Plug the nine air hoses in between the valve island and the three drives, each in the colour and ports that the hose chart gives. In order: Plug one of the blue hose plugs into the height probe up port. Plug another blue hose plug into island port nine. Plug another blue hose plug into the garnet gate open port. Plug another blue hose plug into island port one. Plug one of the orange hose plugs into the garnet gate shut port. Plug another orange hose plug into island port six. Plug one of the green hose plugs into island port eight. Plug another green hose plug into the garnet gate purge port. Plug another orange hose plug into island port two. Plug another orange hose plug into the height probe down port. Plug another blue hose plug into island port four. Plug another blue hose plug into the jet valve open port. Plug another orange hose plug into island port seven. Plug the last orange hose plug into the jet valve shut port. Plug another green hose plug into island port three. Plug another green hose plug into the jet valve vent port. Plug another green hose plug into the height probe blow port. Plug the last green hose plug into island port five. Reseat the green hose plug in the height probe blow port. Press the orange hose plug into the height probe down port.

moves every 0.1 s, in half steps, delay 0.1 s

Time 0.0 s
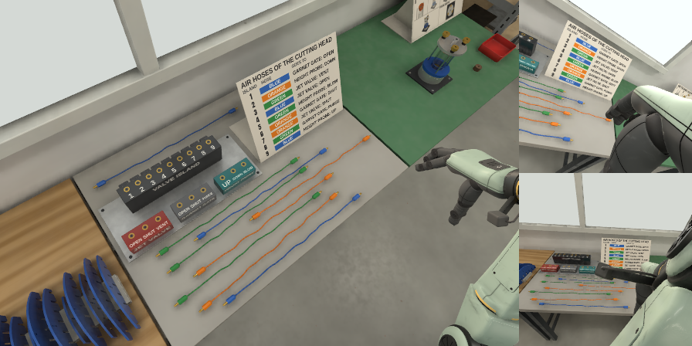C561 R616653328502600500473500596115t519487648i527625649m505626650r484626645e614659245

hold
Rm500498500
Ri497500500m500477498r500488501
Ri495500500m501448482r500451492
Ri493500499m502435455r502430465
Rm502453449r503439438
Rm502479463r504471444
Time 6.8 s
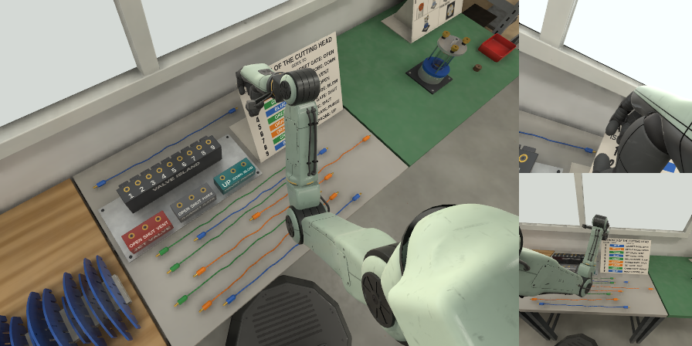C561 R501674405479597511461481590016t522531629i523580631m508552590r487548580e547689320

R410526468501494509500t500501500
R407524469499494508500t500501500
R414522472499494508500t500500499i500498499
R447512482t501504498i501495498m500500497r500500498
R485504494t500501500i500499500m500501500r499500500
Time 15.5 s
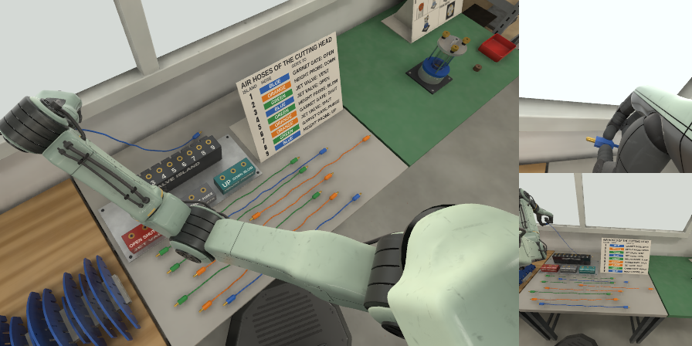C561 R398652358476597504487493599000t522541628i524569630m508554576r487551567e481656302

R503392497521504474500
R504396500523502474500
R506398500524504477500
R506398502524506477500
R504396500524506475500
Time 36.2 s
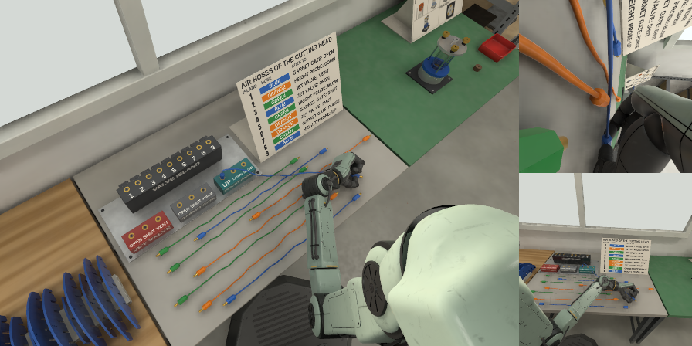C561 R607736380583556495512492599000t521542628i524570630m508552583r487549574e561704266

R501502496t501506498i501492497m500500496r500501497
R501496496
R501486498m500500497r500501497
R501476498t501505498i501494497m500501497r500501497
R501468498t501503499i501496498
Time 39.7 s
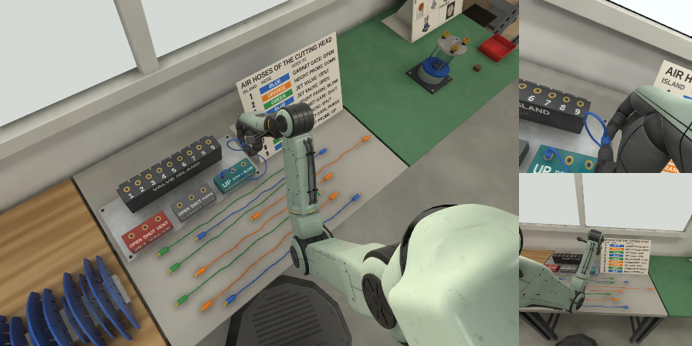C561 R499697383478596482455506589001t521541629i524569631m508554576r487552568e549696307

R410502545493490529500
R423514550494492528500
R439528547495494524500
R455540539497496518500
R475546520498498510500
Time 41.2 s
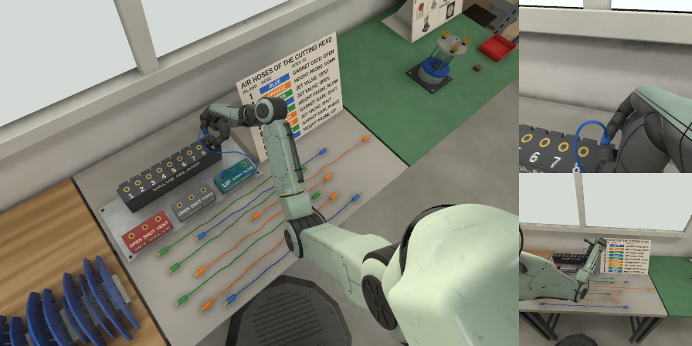C561 R475708396456585472445498583001t521541628i524569631m508554576r487552568e547693313

R501510498r500500499
R500510500
R500510500
R499512497t501506498
R499512497t501507497i502492496
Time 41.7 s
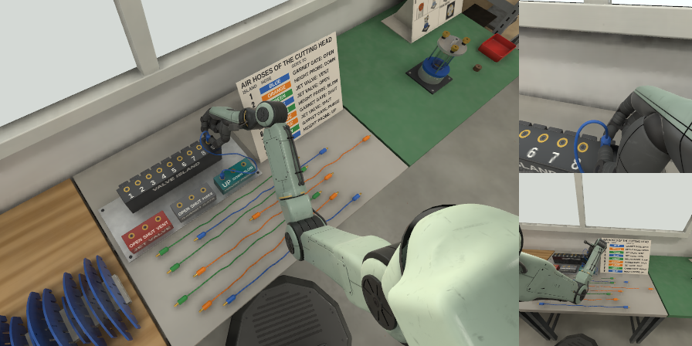C561 R475711396455585473445497583001t521541628i524569631m508554576r487552567e547693311

Rt501509496i502491495
Rt501510496i502490494
Rt502511496i502489494
Rt502512495i502487493
Rt502515493i503485491
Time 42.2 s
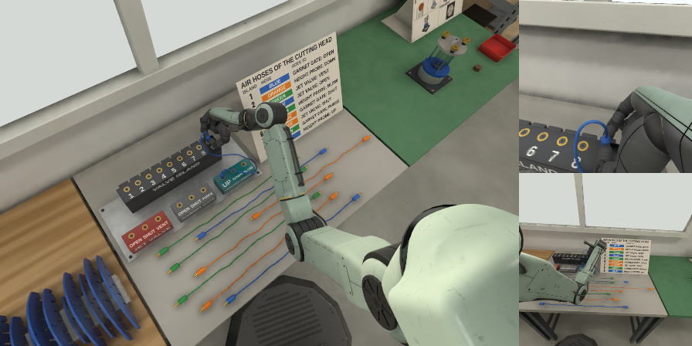C561 R475712395455585473445497584001t522542628i525569631m508554576r487552567e547694311

Rt502516493i503484491
R499506497t502516492i501484490
R498510499
R499516497
R497520497
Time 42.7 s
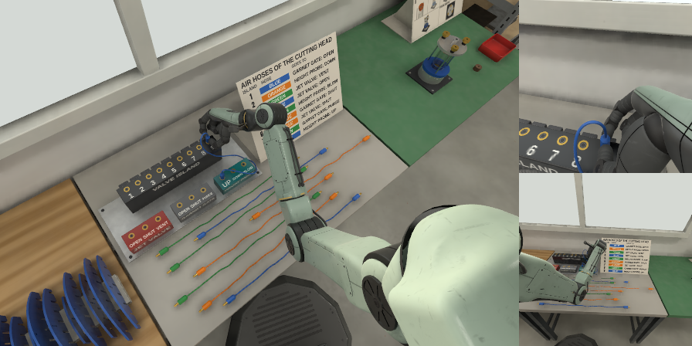C561 R475712395455585473445497584000t522542628i528569630m508554576r487552567e547694311

R495524496
R495524496
R495524496
R495520496
R497516497
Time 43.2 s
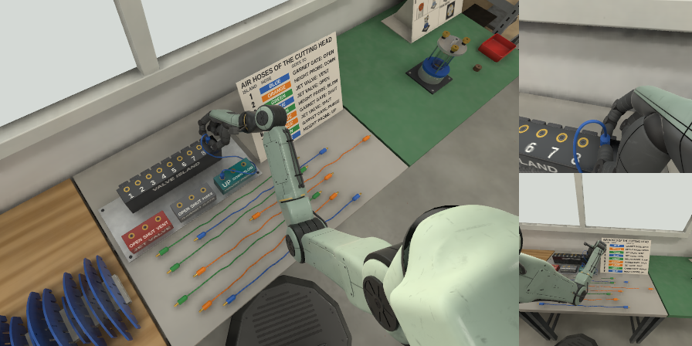C561 R475714395455585474445497584000t522542627i529569630m508554576r487552567e548694310

R498504499498500499500
R500494500
R501494498
hold
Rt504516492
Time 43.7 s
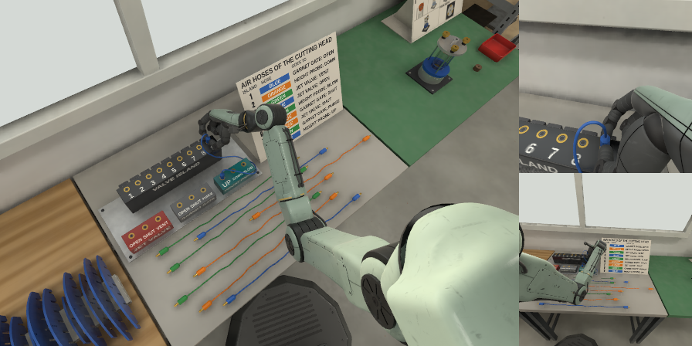C561 R475714395455585473445498584000t521542628i529568630m508554576r487552567e548694310

hold
R500494500t503511495i499488493
R500492500t500503499i499497499
R502484501t500499500i500501500
R506466502
R510452506504500501500t501499499i501501499
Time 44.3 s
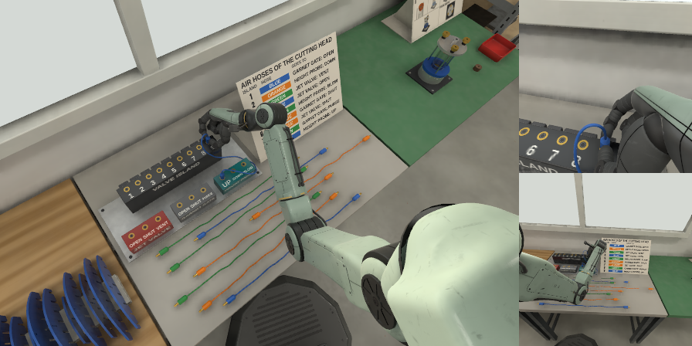C561 R475711395455585473445497584002t521541629i528570631m508554576r487552567e548694311

R512452507512502507500t500499499
R511456504521504512500t500496500i498505500m500499505r500498504
R506464500527506514500t501493501i497508500m500500507r500499506
R503470497530506516500t501495500i497507500m500500507r500499506
R503470499531506518500t501497500i497504500m500500507r500499507
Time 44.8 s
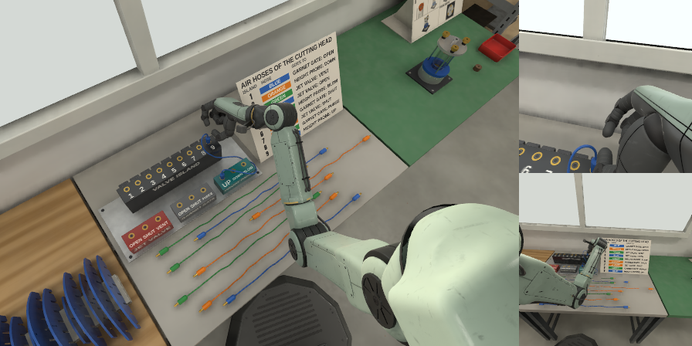C561 R478698397445583493450474583011t522535629i526577630m508554582r487550572e551696305

R505466498530510518500i497501500m500499506r500499506
R512456492523514513500m500499505r500498505
R515452482511516504500r500499503
R514462480492514493500
R514476480476512484500
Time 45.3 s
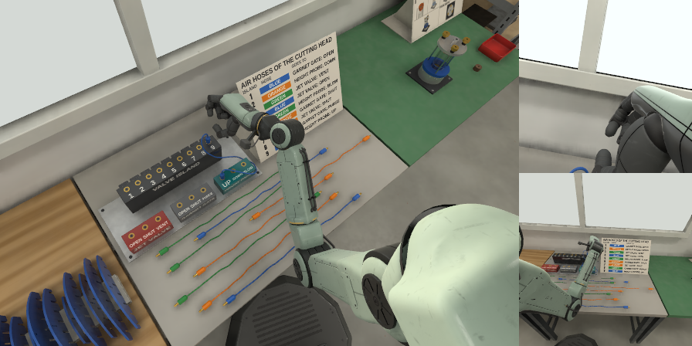C561 R480687396440579512462458582012t522535628i523578630m508552589r487548579e553700296

R515480484471510480500
R514482486469506480500
R513482483468504477500
R513480482470504478500
R517476477475504482500
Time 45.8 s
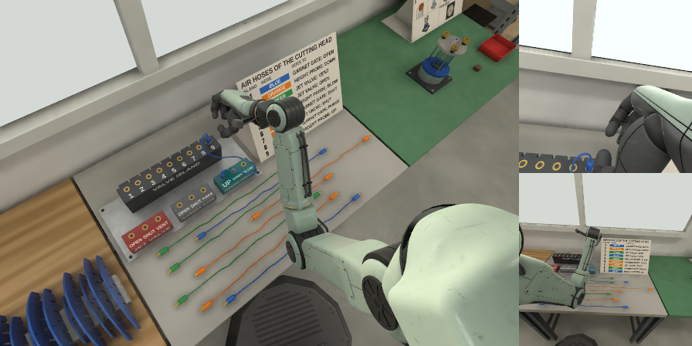C561 R485682390455589493464489592012t522534628i523578630m508552589r487548580e548696307

R520476476482502487500
R513486483490500492500
hold
R500500500
hold
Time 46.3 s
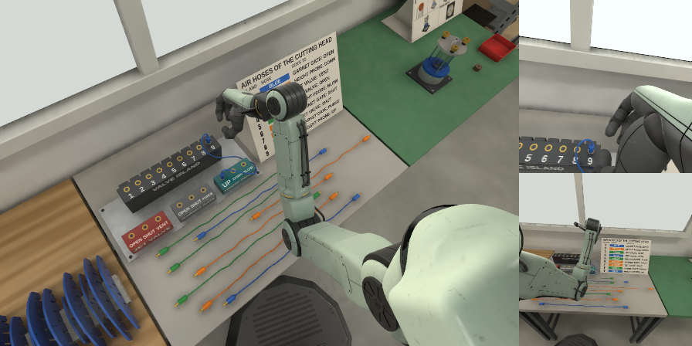C561 R488679385462591484465501594012t522534628i523578630m508552589r487548580e545692314

hold
hold
B496500502
B487500507
B476500514
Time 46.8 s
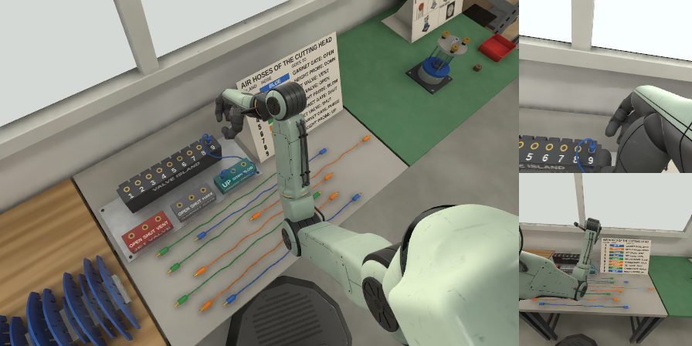C561 R488679385462591484464502593012t522534628i523578630m508552589r487548580e545692313

B466499520
R501494492 B457499525
B450499527
B446499530
B444498532
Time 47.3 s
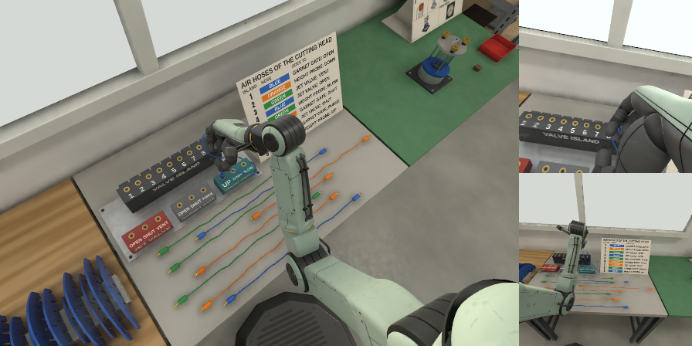C561 R484679352464591480455502589012t522534628i523578630m508552589r487548580e548692287

B445498532
B448499528
B454499524
B462499522
B472499517
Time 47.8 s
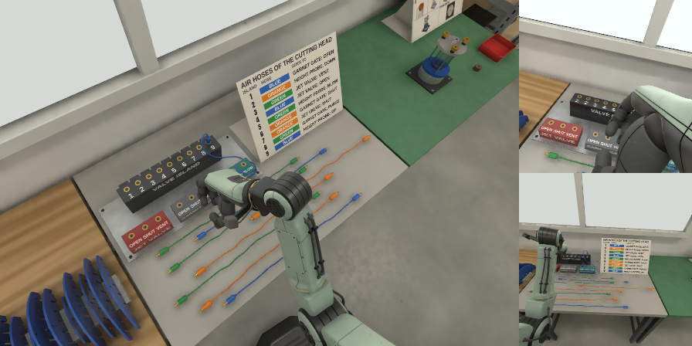C561 R484678319466591477446501584012t522534628i523578630m508552589r487548580e553692263

R498504506 B482500509
hold
R499502504
hold
hold
